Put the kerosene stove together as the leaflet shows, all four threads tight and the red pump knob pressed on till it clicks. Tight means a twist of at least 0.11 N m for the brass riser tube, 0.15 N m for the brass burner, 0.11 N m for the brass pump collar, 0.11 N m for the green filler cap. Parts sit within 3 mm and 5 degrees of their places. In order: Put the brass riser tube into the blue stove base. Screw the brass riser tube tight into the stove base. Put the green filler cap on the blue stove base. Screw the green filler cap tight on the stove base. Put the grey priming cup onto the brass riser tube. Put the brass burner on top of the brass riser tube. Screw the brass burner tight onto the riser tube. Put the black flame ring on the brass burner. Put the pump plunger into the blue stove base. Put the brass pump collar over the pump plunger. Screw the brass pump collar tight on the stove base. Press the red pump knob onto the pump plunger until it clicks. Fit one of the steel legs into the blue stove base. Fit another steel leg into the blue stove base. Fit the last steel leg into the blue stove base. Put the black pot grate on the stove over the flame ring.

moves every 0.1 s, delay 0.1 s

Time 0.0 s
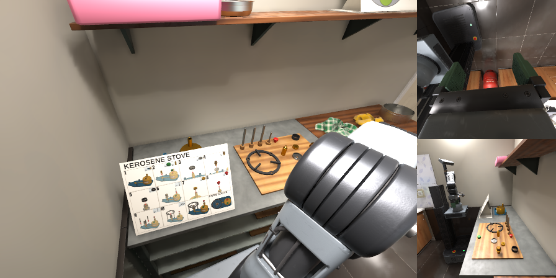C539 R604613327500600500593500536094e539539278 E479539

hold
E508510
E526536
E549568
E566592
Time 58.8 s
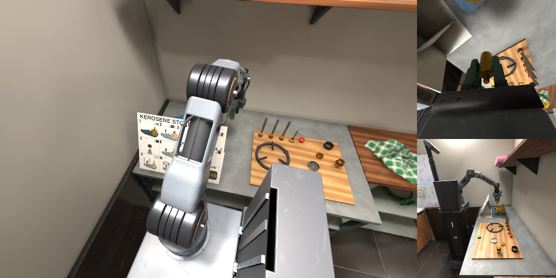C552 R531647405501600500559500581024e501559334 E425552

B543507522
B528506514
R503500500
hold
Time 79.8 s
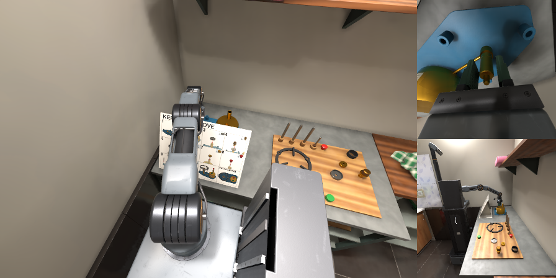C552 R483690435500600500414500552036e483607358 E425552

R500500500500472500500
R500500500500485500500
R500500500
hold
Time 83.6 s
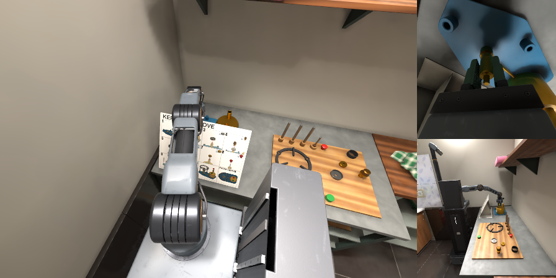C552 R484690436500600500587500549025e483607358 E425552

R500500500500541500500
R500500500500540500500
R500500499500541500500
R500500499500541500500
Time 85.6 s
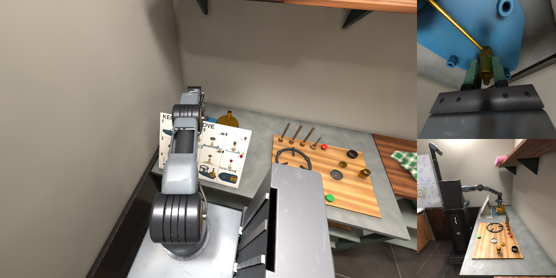C552 R484690435500600500415500448025e483607358 E425552

R499499500500527500500
R500499500500518500500
hold
hold
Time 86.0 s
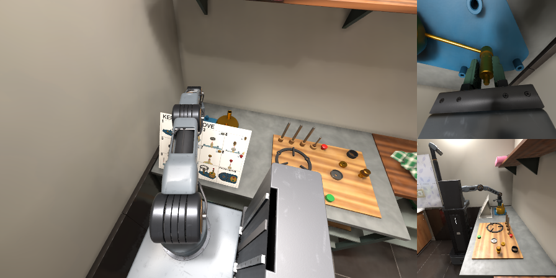C552 R484690435500600500402500481025e483607358 E425552

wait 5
R500498500
hold
hold
R500498500500500500515
R500498500500500500512
hold
hold
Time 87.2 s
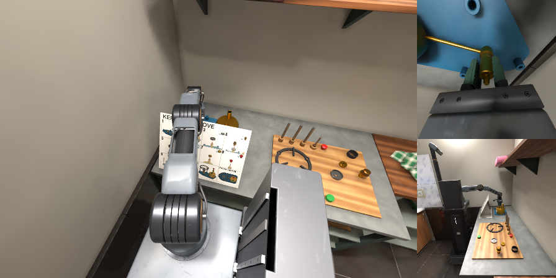C552 R484690435500600500402500481026e483607358 E425552

hold
hold
R500501500500495500500
R500501500500485500500
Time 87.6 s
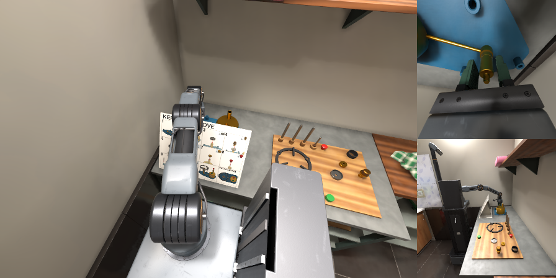C552 R484690435500600500402500478037e483607358 E425552

R500501499500472500500
R500500499500460500500
R500500500500455500500
R500500500500452500500
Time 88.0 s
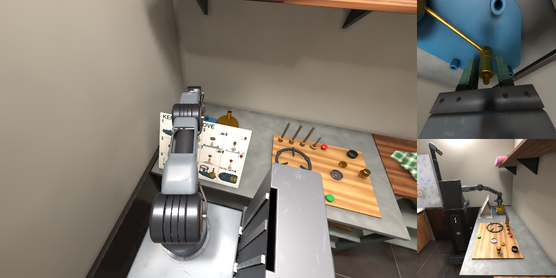C552 R484690435500600500428500431037e483607358 E425552

R500500500500451500500
R500500500500451500500
R500500500500452500500
R500500501500452500500
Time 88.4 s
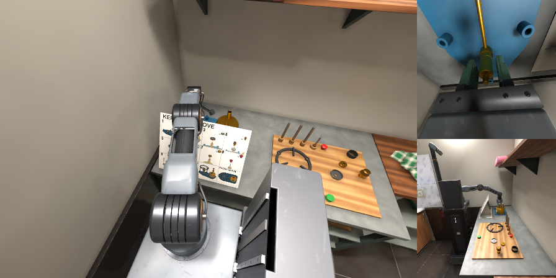C552 R484690435500600500493500400037e483606358 E425552

R500500501500451500500
R500500500500452500500
R500500500500452500500
R500500500500451500500
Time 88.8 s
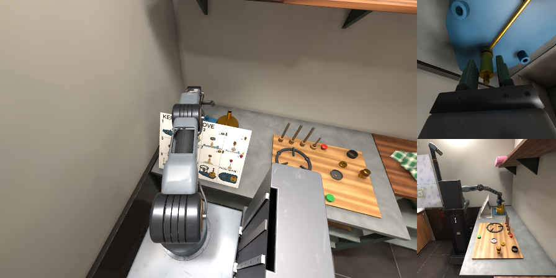C552 R484690436500600500562500421037e483607358 E425552

R500500499499451500500
R499500499499451500500
R499500500500452500500
R500500501500452500500
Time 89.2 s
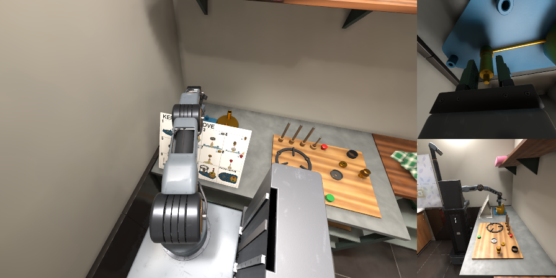C552 R484690436500600500599500484037e483607358 E425552

R501500501500452500500
R501500500500451500500
R500500500500451500500
R500499500500452500500
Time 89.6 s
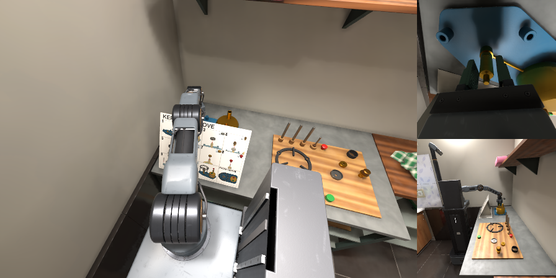C552 R484690436500600500584500555037e483607358 E425552

R500500500500452500500
R499500500500452500500
R499500499500451500500
R500499499500452500500
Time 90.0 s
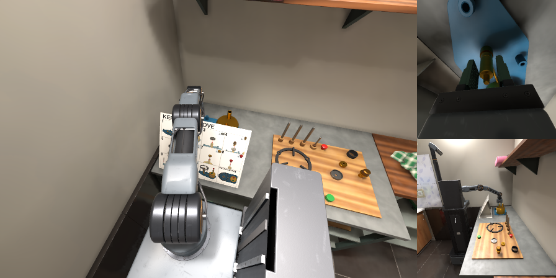C552 R483690436500600500525500597037e483607358 E425552

R500499500500452500500
R501500500500452500500
R501501500500451500500
R500501500500452500500
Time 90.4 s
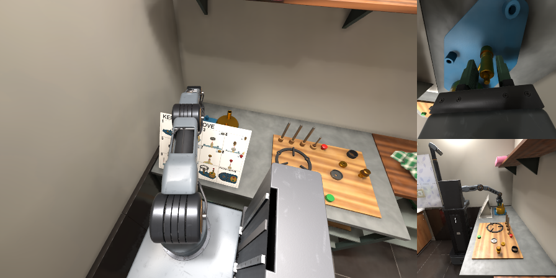C552 R484690435500600500454500589037e483607358 E425552

R500500500500452500500
R500500500500451500500
R500500501500457500500
R500500501500467500500
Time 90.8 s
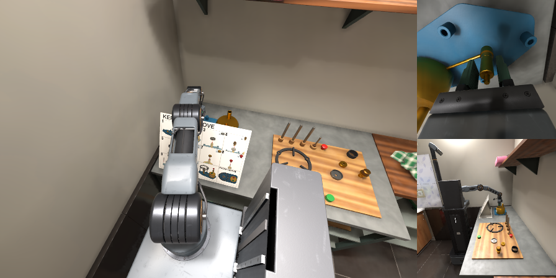C552 R484690436500600500407500537037e483607358 E425552

R500500500500480500500
R500500500500491500500
hold
hold
